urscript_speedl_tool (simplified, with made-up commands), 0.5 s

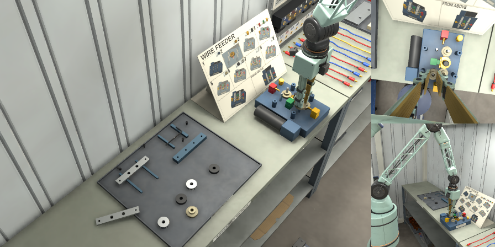R 418 1203 1150, 0 100 0, 69 0 72, 22. Base. Camera 2099, -2 76 65, 100 3 0

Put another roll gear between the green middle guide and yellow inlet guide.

speedl(in_tool([0.000, 0.001, 0.060, -0.01, 0.01, 0.02]), a=5)
rq_move(255)
set_base([0.000, 0.000, 0.000])
